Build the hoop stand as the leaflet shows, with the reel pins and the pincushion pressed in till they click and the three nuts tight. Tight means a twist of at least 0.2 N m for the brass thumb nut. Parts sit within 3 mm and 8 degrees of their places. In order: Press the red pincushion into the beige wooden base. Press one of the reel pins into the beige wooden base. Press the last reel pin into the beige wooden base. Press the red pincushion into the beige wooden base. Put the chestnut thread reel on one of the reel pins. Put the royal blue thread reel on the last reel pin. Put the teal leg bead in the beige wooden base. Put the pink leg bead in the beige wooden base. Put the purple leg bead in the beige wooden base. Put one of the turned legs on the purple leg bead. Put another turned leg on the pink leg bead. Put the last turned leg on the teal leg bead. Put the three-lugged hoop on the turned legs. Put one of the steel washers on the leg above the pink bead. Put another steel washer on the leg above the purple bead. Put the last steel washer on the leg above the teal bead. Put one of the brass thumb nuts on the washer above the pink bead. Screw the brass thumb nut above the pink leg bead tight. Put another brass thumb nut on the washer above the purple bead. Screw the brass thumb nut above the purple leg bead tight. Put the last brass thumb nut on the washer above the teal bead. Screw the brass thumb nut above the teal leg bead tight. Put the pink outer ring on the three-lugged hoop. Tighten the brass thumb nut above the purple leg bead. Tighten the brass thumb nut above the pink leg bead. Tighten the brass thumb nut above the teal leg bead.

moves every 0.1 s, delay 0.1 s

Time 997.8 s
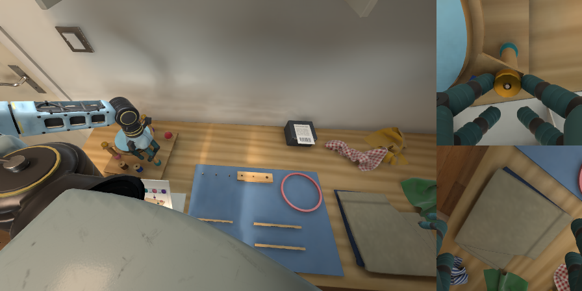C557 R635604250500600500449500586112t519434631i519566631m481566631r481434631e614543176 L430640331498600491596500473022t518518631i519480631m481484631r481515631e385547288 E529557

Li500505500m500505500r500495500
Lt501495500i500505500m500505500r500495500
Lt501494500i500506500m500505500r500495500
Lt500494499m500505500r500495500
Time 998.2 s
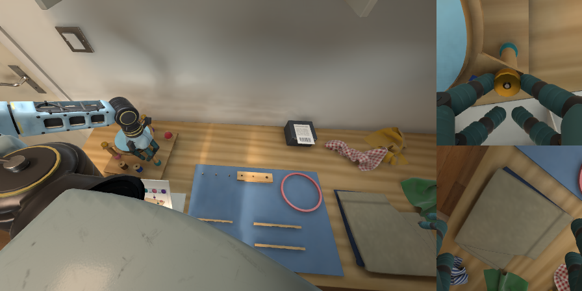C557 R635604250500600500449500586112t519434631i519566631m481566631r481434631e614543176 L430640331498600492596500473018t518515632i519481632m481490631r481510631e385547288 E529557

Lt500499499i500501499m500505500r500495500
Lt500495498i500505498m500502499r500497498
Lt500491497i500512496m500507496r500492496
Lt500494500i500501500m500503500r500498500
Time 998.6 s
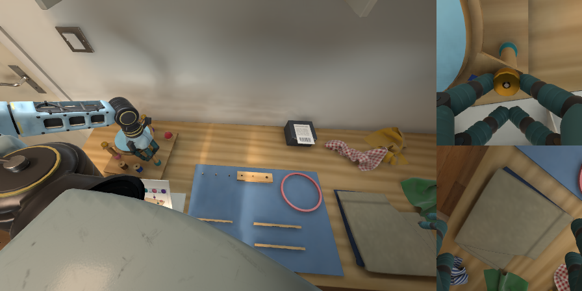C557 R635604250500600500449500586112t519434631i519566631m481566631r481434631e614543176 L430640331498600491596500473016t518514631i519481631m481493631r481506631e385547288 E529557

Lt500498499i500504499m500504499r500496499
Lt500494497i500510497m500510496r500490496
Lt500489495i500517494m500516492r500484492
hold
Lt500490496i500514495m500513493r500487493
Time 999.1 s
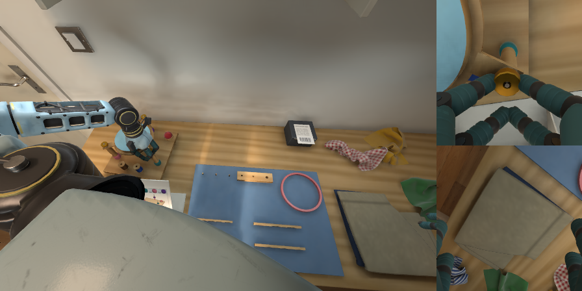C557 R635604250500600500449500586112t519434631i519566631m481566631r481434631e614543176 L430640331498600491596500473014t518513631i519483630m481495631r481504631e385547288 E529557

Lt500496499i500506499m500502498r500497498
Lt500503500i500498500m500491500r500509500
Lt500508501i500493501m500486501r500513500
Lt500514500i500486500m500482501r500518500
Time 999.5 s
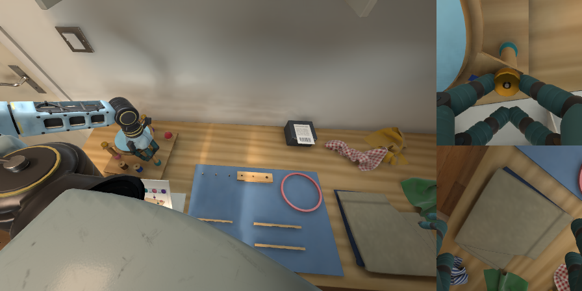C557 R635604250500600500449500586112t519434631i519566631m481566631r481434631e614543176 L430640331498600491596500473016t518514631i519482631m481494630r481506631e385547288 E529557

L499502500t500508500i500490500
Lt500503500i500494501
Li500500501
Li500504501
